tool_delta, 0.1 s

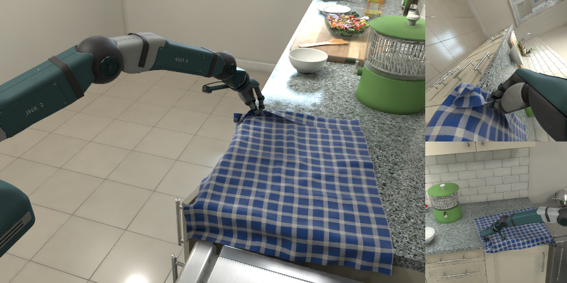R 142 593 1080, 37 92 -9, 43 -9 90, 0, tips 12 44 124, 22 47 124, 3 48 126. Camera 1523, 0 55 84, 100 -1 0

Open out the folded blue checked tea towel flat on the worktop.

R494507484500502502500t509539476i496475484m502485490
